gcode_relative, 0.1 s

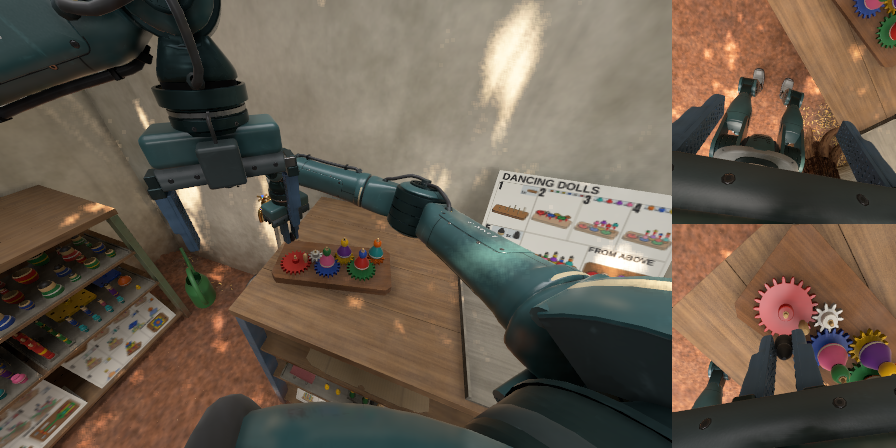R 585 -98 140, 0 0 -100, 40 -92 0, 17. L 352 -14 376, 0 0 -100, 0 -100 0, 110. Base. Camera 109 -33 552, 72 -30 -62, -39 -92 0

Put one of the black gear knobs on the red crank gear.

T1 G91 G1 X0.0 Y-0.7 Z-5.1 A-0.1 B0.1 C0.1 S9.9
